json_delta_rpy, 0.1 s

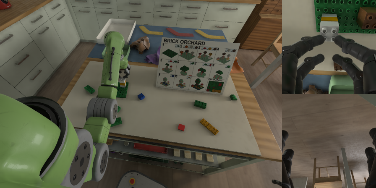R 306 -528 824, 3 -21 -98, 99 12 0, 126, tips 18 -74 147, 18 74 147, -18 74 147, -18 -74 147. L 588 369 962, 19 7 -98, -33 95 1, 14, tips 18 15 146, 18 -15 146, -18 -15 147, -18 14 147. Base. Head 24 52. Camera 102 30 1511, 56 25 -79, 40 -92 0

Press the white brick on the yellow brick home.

{"left": {"grip": 0.06, "thumb": {"thumb_x": 0.0, "thumb_y": -1.4, "thumb_z": 0.0}, "index": {"index_x": 0.0, "index_y": 1.2, "index_z": 0.0}, "middle": {"middle_x": 0.0, "middle_y": 1.6, "middle_z": 0.2}, "ring": {"ring_x": 0.0, "ring_y": -2.3, "ring_z": 0.2}}}
